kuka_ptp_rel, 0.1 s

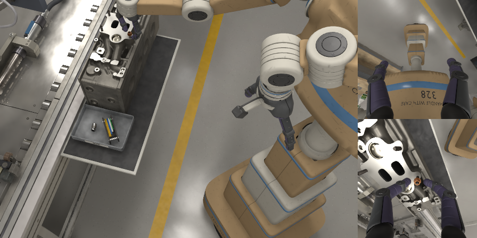R joints 50 35 7 39 81 -105 145, 376 -631 1117, 4 -4 -100, -23 97 -4, 27, tips 0 -22 146, 0 21 147. L joints 151 -18 -134 74 -12 80 -53, 313 -24 1416, -18 0 -98, 0 -100 0, 126, tips 0 75 146, 0 -74 147. Torso joints 760. Camera 681 193 2117, -25 -39 -88, -86 50 2

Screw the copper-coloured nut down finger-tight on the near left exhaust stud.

R: PTP_REL {A1 -2.25, A2 0.26, A3 0.12, A4 3.41, A5 -3.51, A6 -1.52, A7 -8.23}
